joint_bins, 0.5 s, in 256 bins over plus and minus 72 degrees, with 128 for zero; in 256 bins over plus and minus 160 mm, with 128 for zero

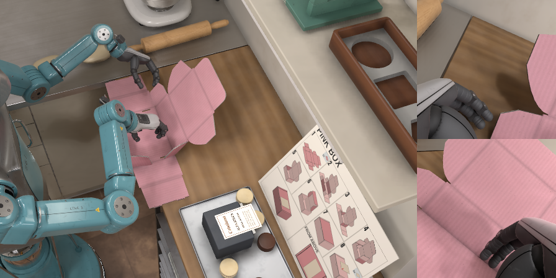R joints 62 5 -75 94 21 -91 79, 481 55 972, 1 7 -100, 100 -2 1, 50, tips 15 14 125, 21 79 125, 4 79 125. L joints 28 16 15 80 51 -80 34, 553 271 952, 4 -87 -50, -87 -27 41, 49, tips 15 -15 124, 21 -79 125, 4 -79 126. Torso joints 380. Base. Camera 242 -851 2353, 25 50 -83, 93 -37 6

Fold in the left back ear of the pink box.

124 128 123 122 124 136 130 133 128 128 128 128 128 128 128 128 128 127 122 123 132 123 131 133 132 128 128 128 128 128 128 128 128 128 128 128 128 128
